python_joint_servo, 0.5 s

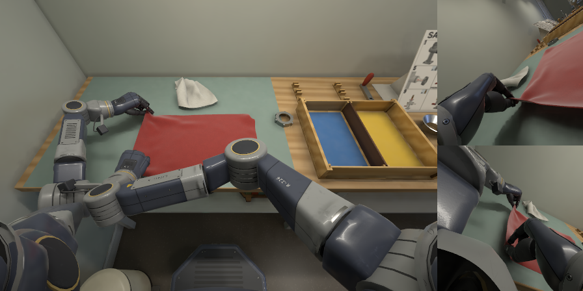R joints -37 65 -83 67 10 -91 113, 389 277 895, 27 22 -94, 96 -8 26, 0, tips 16 43 122, 17 51 124, 6 45 63, -10 43 56, -22 42 51. L joints 39 51 -29 40 94 -75 -88, 642 279 896, 33 -47 -82, -48 66 -57, 0, tips 13 -42 125, 17 -51 126, 6 -45 63, -10 -43 56, -22 -41 51. Torso joints 580. Base. Head 0 55. Camera 106 3 1430, 57 0 -82, 0 -100 0
right.servo_j([-0.647, 1.128, -1.453, 1.168, 0.180, -1.589, 1.968])
right.gripper.move(0.000)
right.move_thumb(0.016, 0.043, 0.122)
right.move_index(0.017, 0.051, 0.124)
right.move_middle(0.006, 0.045, 0.063)
right.move_ring(-0.010, 0.043, 0.056)
right.move_little(-0.022, 0.042, 0.051)
left.servo_j([0.684, 0.885, -0.502, 0.703, 1.641, -1.315, -1.535])
left.gripper.move(0.000)
left.move_thumb(0.013, -0.042, 0.125)
left.move_index(0.017, -0.051, 0.126)
left.move_middle(0.006, -0.045, 0.063)
left.move_ring(-0.010, -0.043, 0.056)
left.move_little(-0.022, -0.041, 0.051)
torso.move(0.580)
base.move(0.000, 0.000, 0.000)
head.move(0.000, 0.958)

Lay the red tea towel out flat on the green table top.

right.servo_j([-0.615, 1.104, -1.477, 1.188, 0.119, -1.455, 2.058])
right.move_thumb(0.019, 0.068, 0.110)
right.move_index(0.022, 0.026, 0.109)
right.move_ring(-0.011, 0.043, 0.056)
right.move_little(-0.021, 0.042, 0.051)
left.servo_j([0.707, 0.891, -0.481, 0.668, 1.641, -1.309, -1.564])
left.move_thumb(0.019, -0.079, 0.108)
left.move_index(0.024, -0.017, 0.106)
left.move_little(-0.021, -0.041, 0.052)
